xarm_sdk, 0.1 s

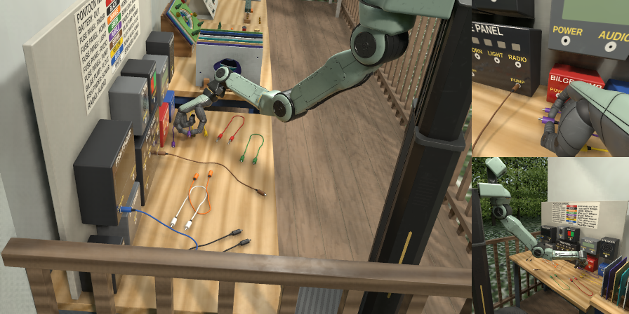R 684 -200 45, -10 46 -88, 98 19 -1, 1, tips 23 40 129, 25 67 131, 8 52 77, -13 50 69. Base. Camera 130 1264 964, 20 -82 -54, -96 -28 6
arm.set_servo_cartesian([683.8, -199.9, 44.6, -179.5, -28.4, 101.0])
arm.set_gripper_position(4)
arm.move_thumb(22.7, 39.9, 128.8)
arm.move_index(24.8, 67.1, 131.3)
arm.move_middle(8.3, 52.1, 77.5)
arm.move_ring(-13.4, 50.2, 68.6)
base.move(0.0, 0.0, 0.0)

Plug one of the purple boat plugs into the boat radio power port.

arm.set_servo_cartesian([673.6, -200.4, 75.1, -179.1, -28.8, 97.6])
arm.set_gripper_position(0)
arm.move_thumb(23.7, 47.4, 125.8)
arm.move_index(25.7, 60.6, 127.7)
arm.move_middle(8.3, 54.0, 76.5)
arm.move_ring(-13.4, 51.2, 67.5)
